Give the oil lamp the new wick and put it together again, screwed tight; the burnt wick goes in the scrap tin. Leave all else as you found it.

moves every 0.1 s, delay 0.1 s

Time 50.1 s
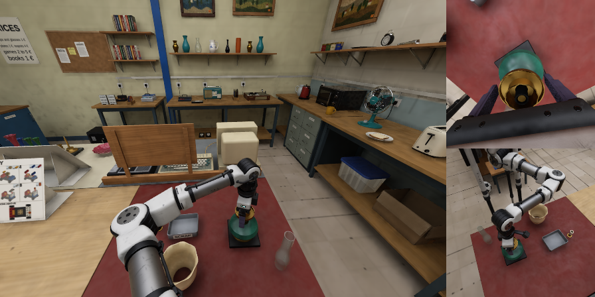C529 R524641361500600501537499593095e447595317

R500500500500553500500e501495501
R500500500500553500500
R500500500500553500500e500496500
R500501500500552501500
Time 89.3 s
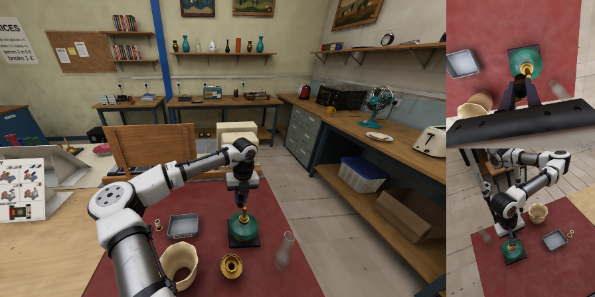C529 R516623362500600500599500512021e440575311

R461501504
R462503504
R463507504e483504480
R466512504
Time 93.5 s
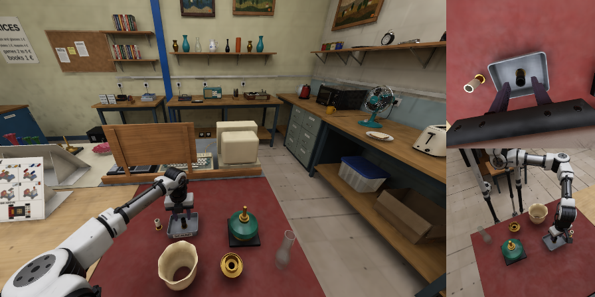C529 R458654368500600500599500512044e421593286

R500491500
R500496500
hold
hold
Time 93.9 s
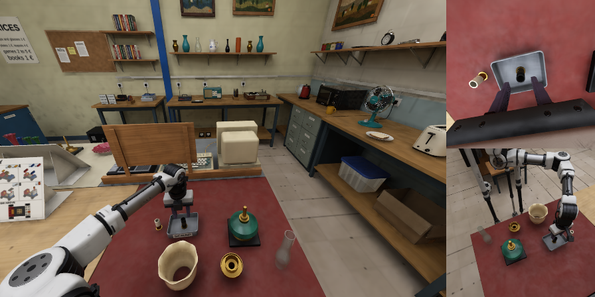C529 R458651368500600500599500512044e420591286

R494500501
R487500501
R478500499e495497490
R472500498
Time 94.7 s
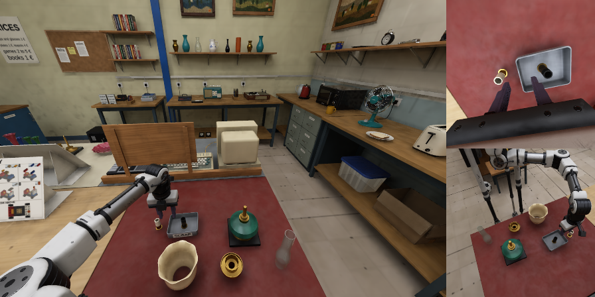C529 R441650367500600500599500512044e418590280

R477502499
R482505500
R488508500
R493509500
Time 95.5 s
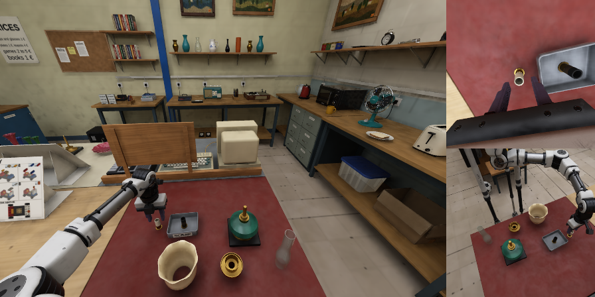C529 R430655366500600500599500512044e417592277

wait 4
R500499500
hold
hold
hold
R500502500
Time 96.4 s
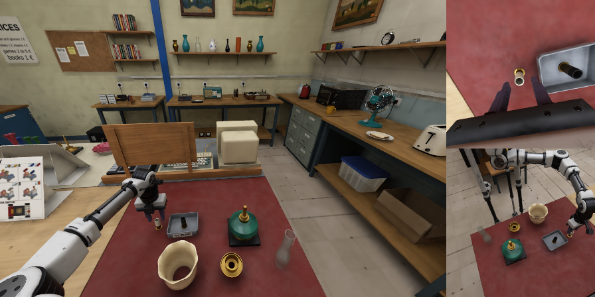C529 R430655366500600500599500512044e417592277

R500505500500500500503
R500509500
R500511500500500500496
R500511500
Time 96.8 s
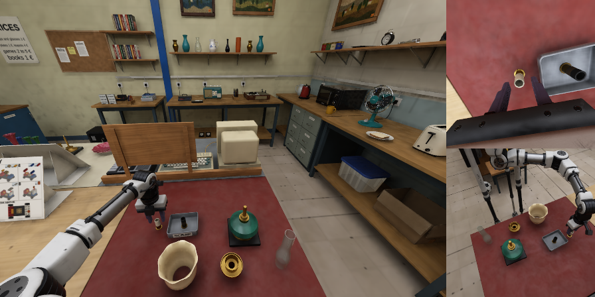C529 R430658366500600500599500512044e417594277

R499511501e501502500
R499510501
R499509501501500500497
R500509501
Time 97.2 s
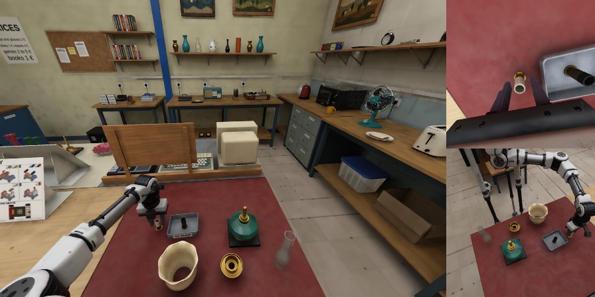C529 R430664367500600500599500512037e417596278

R500507501500500500500
hold
hold
hold
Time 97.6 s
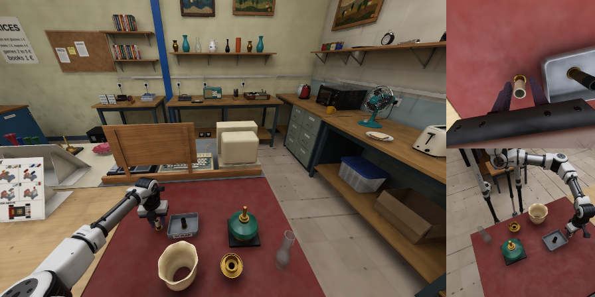C529 R430665367500600500599500512037e418597278

R499500500500500500496
hold
R499500500
hold
R500500500500500500496
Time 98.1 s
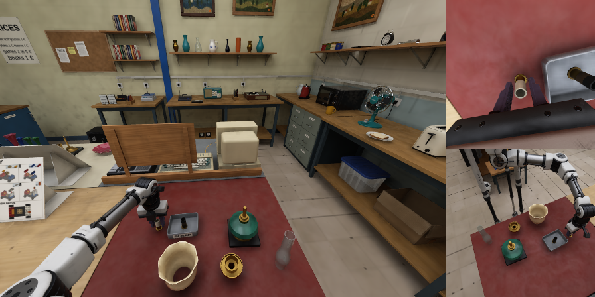C529 R429665367500600500599500512033e418597278

hold
R500500500500500500496
hold
R500500500500500500496
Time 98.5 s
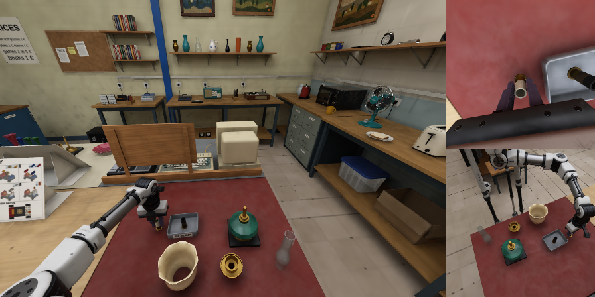C529 R429665367500600500599500512025e418597278

hold
R500500500500500500496
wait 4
R500494500
R500488500
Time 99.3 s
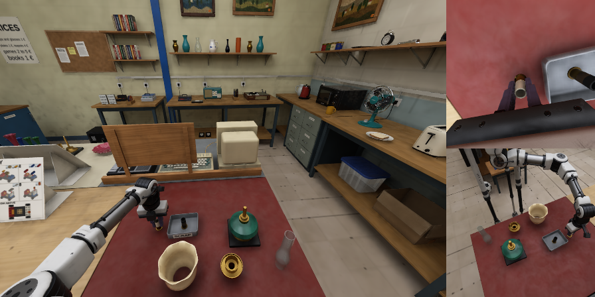C529 R430664367500600500599500512021e418597278

R499480500
R498474499
R499471499e498483500
R500472499
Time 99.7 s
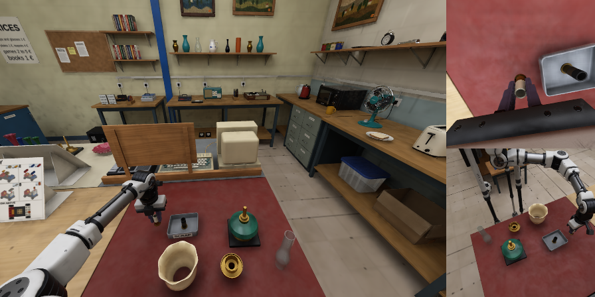C529 R429654367500600500599500512021e417592277

R503474500
R507477500
R517479500
R527480499e501488504
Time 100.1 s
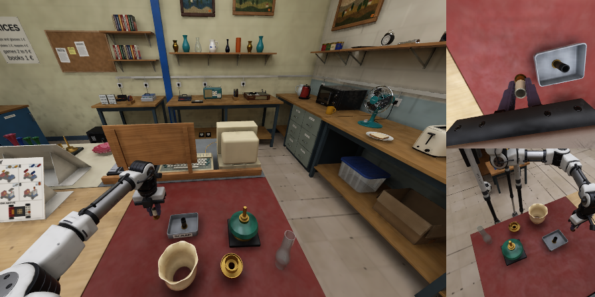C529 R431645367500600500599500512021e417588277

R533481498
R534482498
R534482498
R534483497e504490509
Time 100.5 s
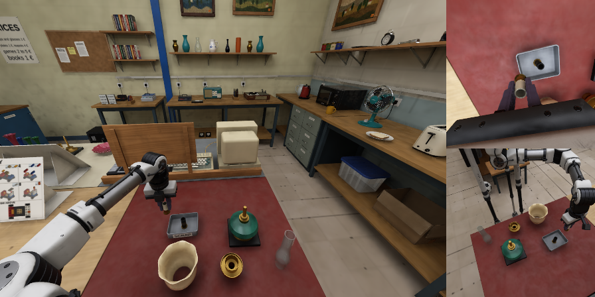C529 R445636366500600500599500512021e417583279

R534483498
R534483499
R535483499e507490513
R535483498
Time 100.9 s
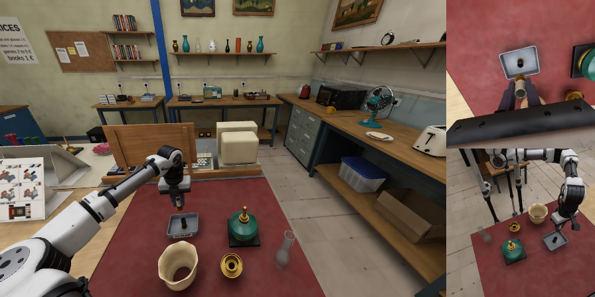C529 R460629365500600500599500512021e420580284

R536484497
R537486496e509491514
R538491496
R538496497
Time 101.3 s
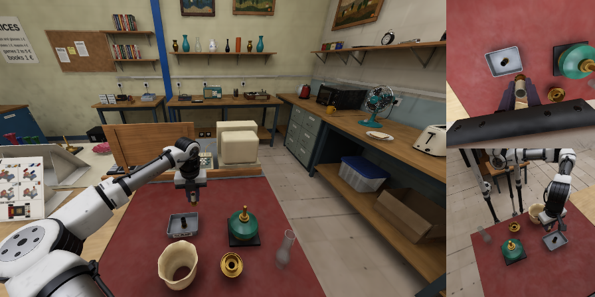C529 R476621364500600500599500512021e423574290

R538497498e512495518
R538498498
R537498498
R536498498
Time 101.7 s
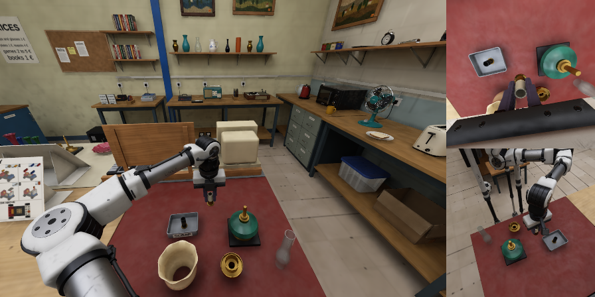C529 R493621363500600500599500512021e429573298

R536496498e516494518
R536495497
R537495497
R536495498
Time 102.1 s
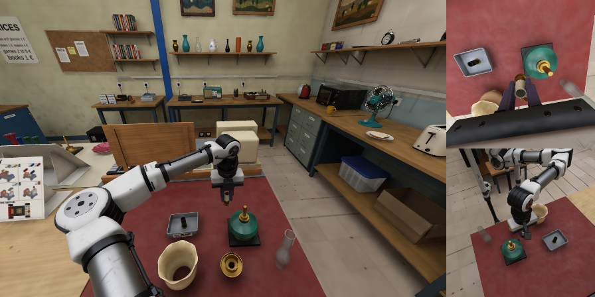C529 R508619362500600500599500512021e436571306

R529498499e517495515
R522500499
R518501499
R515503500
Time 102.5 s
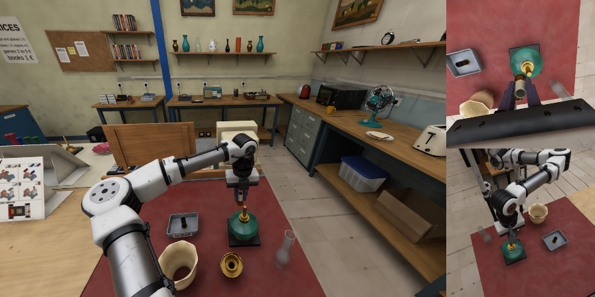C529 R520618361500600500599500512021e443569313

R510504501
R506504501
R503504501
R501505500
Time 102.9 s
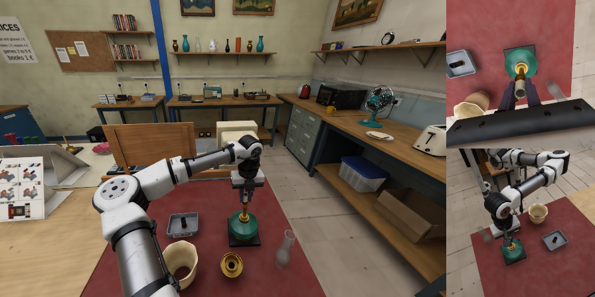C529 R524620362500600500599500512021e446570316

R501505500
R500503500
R500501500
hold
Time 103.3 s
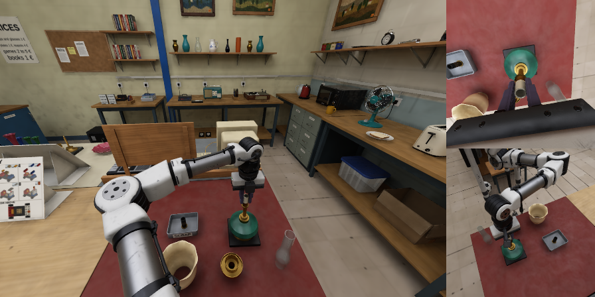C529 R525622362500600500599500512021e447571316

hold
R501501500
hold
R501502500
R500503500
R501504500
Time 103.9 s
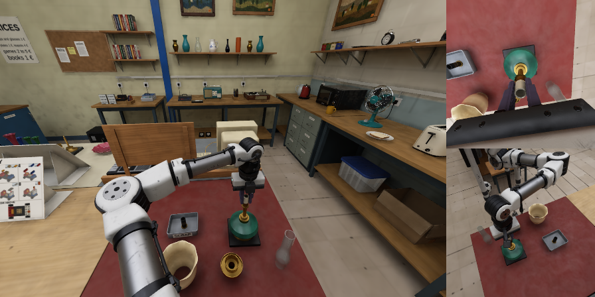C529 R525622362500600500599500512021e447572317

R501505500
R501505501
R500505501
R500505500
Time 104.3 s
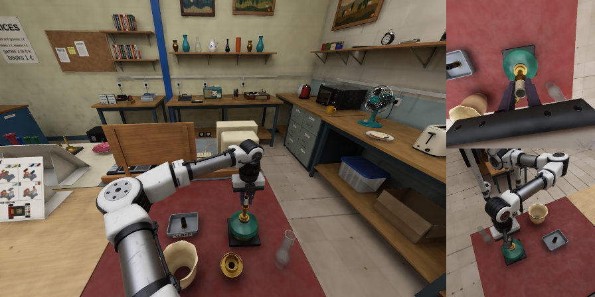C529 R525624362500600500599500512021e447572317

R500505500
R500504500
R500503500
hold
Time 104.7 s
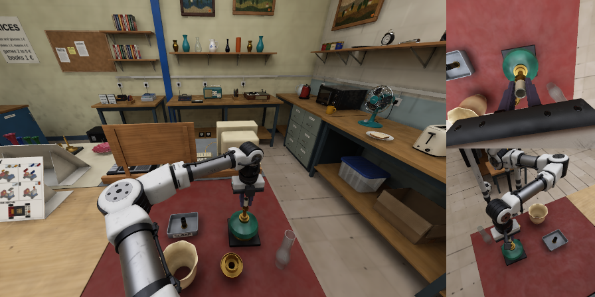C529 R525626362500600500599500512021e447574317

hold
hold
R500501500e500497500
R501504500
R500507500
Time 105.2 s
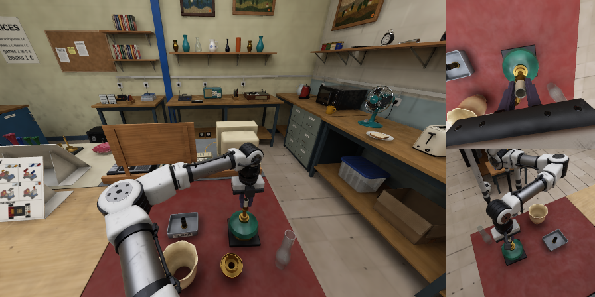C529 R525627362500600500599500512021e447574317

R500509500
R500509501
R500509501
R501509501
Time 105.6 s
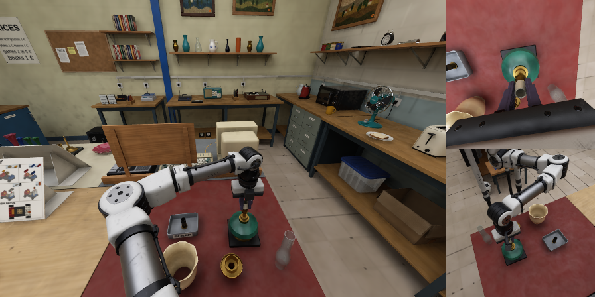C529 R525631362500600500599500512021e446576317

R501509500
R501509500
R501508500
R501507500
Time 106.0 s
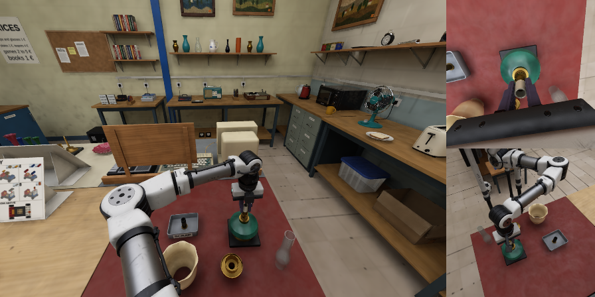C529 R525634362500600500599500512021e446578317

R501505500
R501504500
R501503500
R501504501
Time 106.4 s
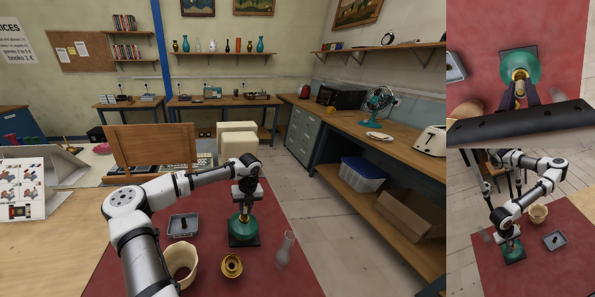C529 R525637362500600500599500512021e446579317

R501504501
R501505501
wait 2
R501503501
R501501501500500500519
Re501497500
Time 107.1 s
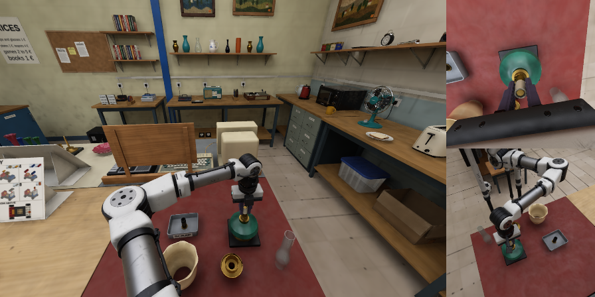C529 R525637362500600500599500512021e446580317

hold
hold
hold
hold
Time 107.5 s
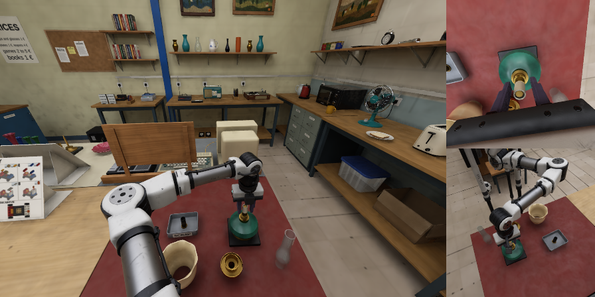C529 R525636362500600500599500512040e447577317

R500500500
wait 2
R500495500500500500504
R499489500
R499484500
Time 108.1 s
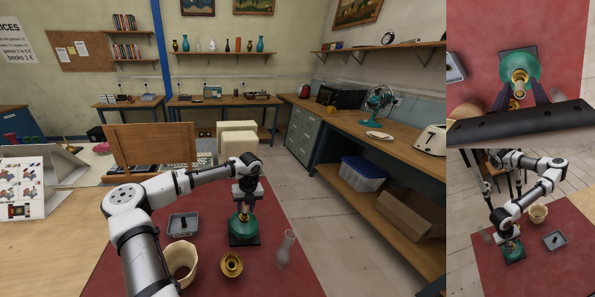C529 R525635362500600500599500512040e447577317

R500480500500500500506
R500478499
R500478498500499500506e500487498
R497483494500496500500
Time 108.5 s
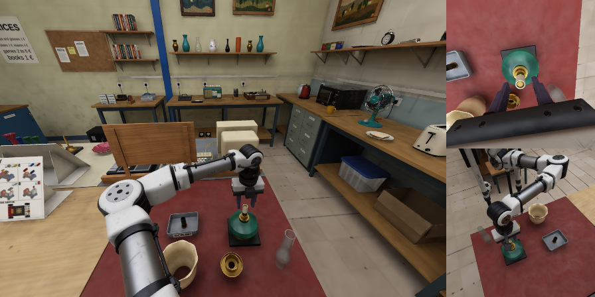C529 R525627362500600500599500512046e447574317

R495489488500492500508
R492497481500488500500
R489502476500485500509
R489503474499484500500e483496485
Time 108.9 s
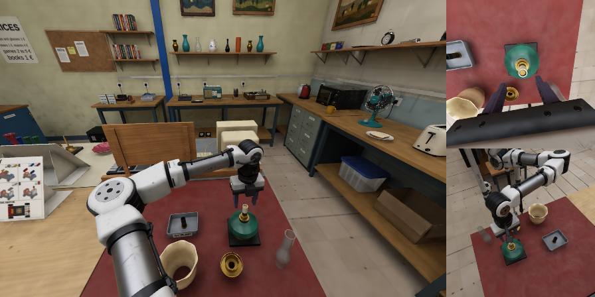C529 R523622357500600501597500523060e444570314

R491502474499483500509
R492502474500483500500
R492503474500483499509
R491503475500483499500
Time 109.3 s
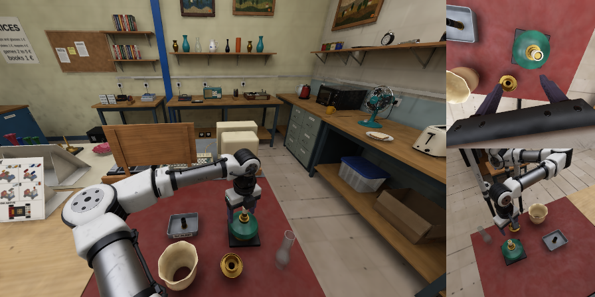C529 R519624345500600501589500546078e437570307

R490505476499484500504
R491509479499484500500e490497486
R492514483499483500503
R494518485500483500500
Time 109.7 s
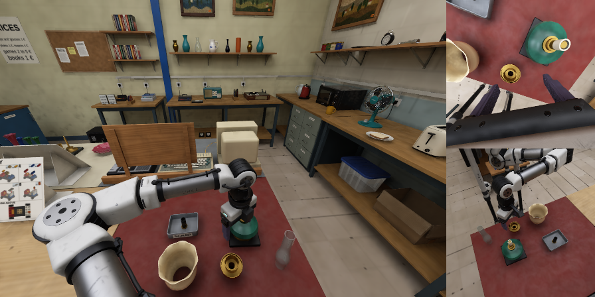C529 R515627334501600500572499570094e430569299

R495521486500484500503
R495522487500484500500
R495522488500483500500
R496521488500483500500
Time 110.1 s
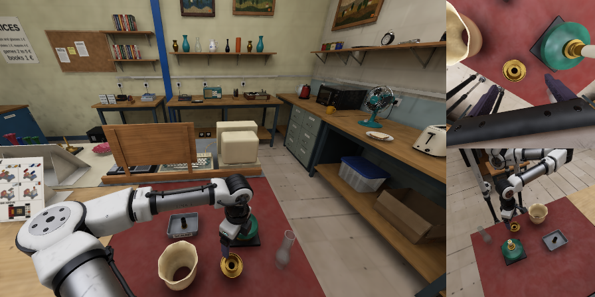C529 R512636328500600501552499585097e427572296

R497519490499485500500e496505496
R498518493499489500500
R499517496500493500505
R500516498500495500500
